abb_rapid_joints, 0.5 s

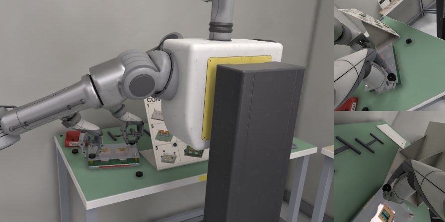R joints 98 2 -114 65 -75 90 -13, 514 63 61, 0 0 -100, -2 -100 0, 12, tips 15 30 134, 17 70 135, 7 47 79, -11 44 71. L joints 21 66 -35 126 90 -64 -44, 453 256 61, 0 0 -100, 3 100 0, 13, tips 15 -29 134, 16 -69 136, 7 -47 79, -11 -43 71. Torso joints 811. Base. Camera -638 564 589, 83 -48 -30, -49 -87 4
T_ROB_R: MoveAbsJ [98.1,1.8,-113.9,64.9,-75.2,89.6,-12.8], vmax, fine, tool0;
T_ROB_R: g_MoveTo 11.6;
T_ROB_R: Set_thumb [15.3,30.5,134.0];
T_ROB_R: Set_index [16.5,69.6,135.2];
T_ROB_R: Set_middle [7.1,47.0,79.5];
T_ROB_R: Set_ring [-10.7,43.8,70.6];
T_ROB_L: MoveAbsJ [21.1,66.0,-35.0,126.0,89.8,-63.8,-44.2], vmax, fine, tool0;
T_ROB_L: g_MoveTo 12.9;
T_ROB_L: Set_thumb [15.0,-28.9,134.4];
T_ROB_L: Set_index [16.3,-69.2,135.8];
T_ROB_L: Set_middle [6.6,-46.8,79.5];
T_ROB_L: Set_ring [-10.6,-43.5,70.7];
Set_torso [810.9];
Set_base [0.0,0.0,0.0];

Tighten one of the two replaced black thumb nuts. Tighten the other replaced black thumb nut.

T_ROB_R: MoveAbsJ [98.2,1.1,-113.7,64.3,-75.0,90.0,-12.7], vmax, fine, tool0;
T_ROB_R: g_MoveTo 0.0;
T_ROB_R: Set_thumb [16.4,47.1,128.8];
T_ROB_R: Set_index [18.4,52.5,129.8];
T_ROB_R: Set_middle [7.2,47.1,72.8];
T_ROB_R: Set_ring [-10.7,43.8,64.6];
T_ROB_L: MoveAbsJ [20.5,66.7,-34.6,126.0,90.4,-63.6,-45.0], vmax, fine, tool0;
T_ROB_L: g_MoveTo 0.0;
T_ROB_L: Set_thumb [16.1,-47.5,129.1];
T_ROB_L: Set_index [19.3,-50.6,129.5];
T_ROB_L: Set_middle [6.7,-46.9,73.5];
T_ROB_L: Set_ring [-10.6,-43.5,65.4];
